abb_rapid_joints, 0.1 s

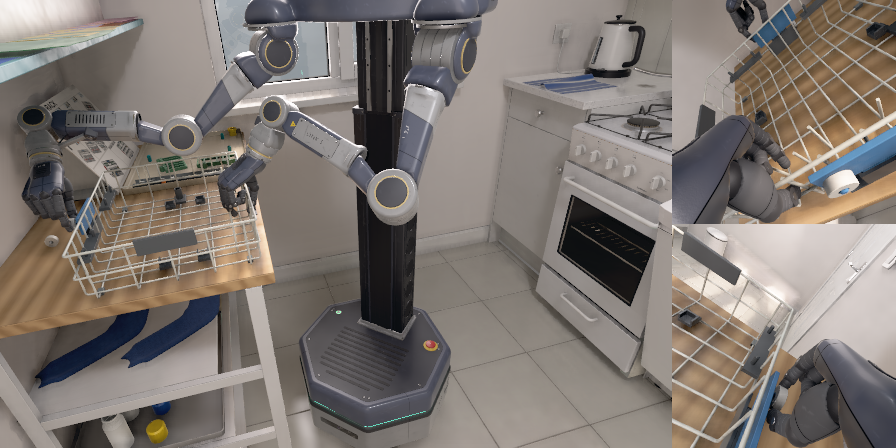R joints 39 60 9 38 40 -101 -82, 563 -442 915, 4 19 -98, 66 73 17, 12, tips 15 28 124, 15 65 125, 6 45 63, -10 42 56, -22 42 51. L joints -9 43 -71 102 15 -88 48, 330 -162 897, 0 0 -100, -76 65 0, 10, tips 15 -29 124, 15 -64 125, 6 -43 75, -10 -40 66, -21 -39 59. Torso joints 582. Base. Camera 924 474 1328, -73 -47 -50, -51 86 -6
T_ROB_R: MoveAbsJ [38.6,60.4,9.2,38.3,39.6,-101.2,-82.1], vmax, fine, tool0;
T_ROB_R: g_MoveTo 12.0;
T_ROB_R: Set_thumb [15.1,28.0,123.9];
T_ROB_R: Set_index [15.0,65.4,124.9];
T_ROB_R: Set_middle [6.3,44.7,62.6];
T_ROB_R: Set_ring [-9.9,41.9,56.3];
T_ROB_R: Set_little [-21.9,41.8,50.8];
T_ROB_L: MoveAbsJ [-9.2,43.3,-70.9,102.1,15.4,-87.8,48.3], vmax, fine, tool0;
T_ROB_L: g_MoveTo 10.0;
T_ROB_L: Set_thumb [14.9,-28.8,123.9];
T_ROB_L: Set_index [15.5,-64.2,125.0];
T_ROB_L: Set_middle [6.0,-43.5,74.7];
T_ROB_L: Set_ring [-10.0,-40.5,66.5];
T_ROB_L: Set_little [-21.1,-39.5,59.5];
Set_torso [582.5];
Set_base [0.0,0.0,0.0];

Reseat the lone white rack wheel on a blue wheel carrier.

T_ROB_R: MoveAbsJ [38.9,62.3,9.0,34.6,39.4,-99.7,-83.2], vmax, fine, tool0;
T_ROB_R: g_MoveTo 0.0;
T_ROB_R: Set_thumb [16.0,39.7,120.8];
T_ROB_R: Set_index [17.2,54.9,122.0];
T_ROB_R: Set_middle [6.3,44.8,62.6];
T_ROB_R: Set_ring [-9.9,43.7,55.4];
T_ROB_R: Set_little [-21.6,41.9,50.7];
T_ROB_L: g_MoveTo 10.1;
T_ROB_L: Set_thumb [15.0,-28.7,123.9];
T_ROB_L: Set_index [15.0,-63.8,124.9];
T_ROB_L: Set_middle [5.9,-44.1,75.3];
T_ROB_L: Set_ring [-10.0,-40.6,66.3];
T_ROB_L: Set_little [-20.9,-39.5,59.5];
Set_base [0.1,0.0,0.0];
